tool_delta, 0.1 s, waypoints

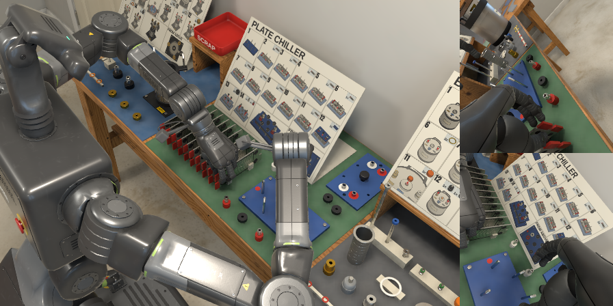R 133 938 779, 0 100 0, 25 0 97, 66, tips 15 7 124, 24 87 125, 7 87 125, -10 40 66, -22 39 60. L -25 1045 857, 11 99 9, -66 0 76, 14, tips 15 -32 124, 23 -61 125, 6 -61 125, -10 -40 66, -21 -39 60. Base. Camera 1103, 0 75 67, 100 0 0

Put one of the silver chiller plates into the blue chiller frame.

R500501501500500500499t500500500i500501500r500499500l500500500 L500500503499500500499t500500500i501500500m500499499r499500500l500500500 B500501500
